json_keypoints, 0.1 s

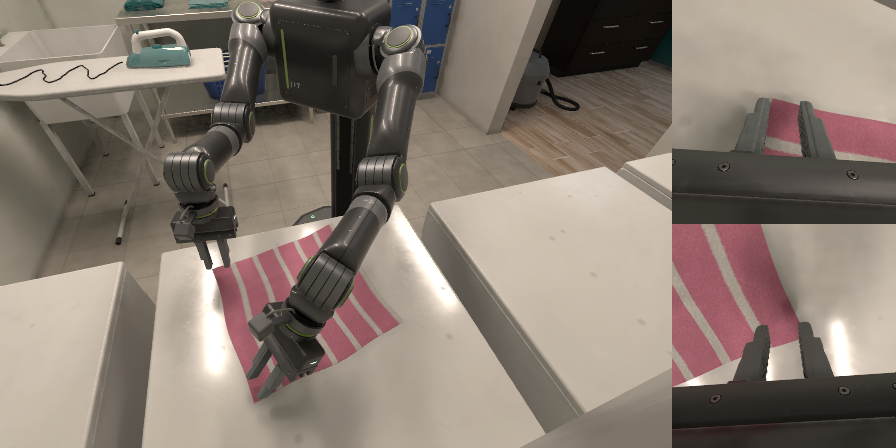R 675 72 51, 14 10 -98, 60 -80 0, 26. L 823 298 46, 59 -26 -77, -40 -92 1, 26. Camera 929 494 595, -62 -33 -71, -48 88 0
{"right": {"points": [657.8, 60.0, 169.4, 661.2, 90.8, 51.2, 688.4, 54.1, 51.3]}, "left": {"points": [752.0, 329.8, 137.5, 813.3, 277.1, 45.8, 831.9, 319.4, 45.6]}}

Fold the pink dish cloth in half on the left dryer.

{"right": {"points": [658.9, 61.8, 153.2, 662.6, 92.8, 35.1, 689.8, 56.0, 35.2]}, "left": {"points": [755.2, 329.3, 123.6, 816.8, 277.0, 31.9, 835.3, 319.4, 31.8]}}
